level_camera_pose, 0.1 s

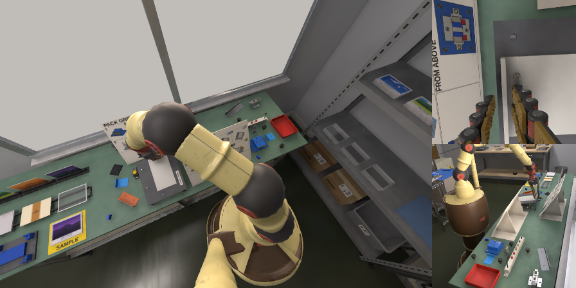R -359 838 372, -8 98 20, 39 21 -90, 23. Base. Camera 952, 0 88 47, 100 -1 0
R410710343492598520539521410023 B500500500

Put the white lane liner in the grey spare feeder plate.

R411709343492598519539521410024
